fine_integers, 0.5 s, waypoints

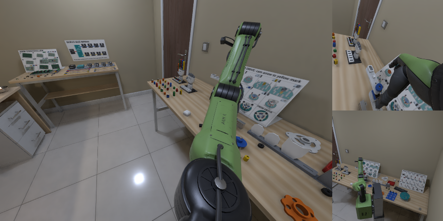R 124 -841 289, 8 -14 -99, 8 -99 14, 72, tips 15 -12 123, 15 106 124, 6 43 74, -10 40 66. Base. Head -60 35. Camera 94 -77 464, 41 -71 -57, -87 -50 0
12369,-84056,28910,29955,1363,1143,7172,1487,-1235,12272,1545,10552,12374,579,4322,7430,-1003,4020,6554,0,0,0,-10471,6120

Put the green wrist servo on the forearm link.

12344,-84060,29317,29966,1366,1142,7194,1493,-1248,12268,1621,10555,12337,577,4320,7418,-1007,4066,6494,3,0,-2,-10474,6134
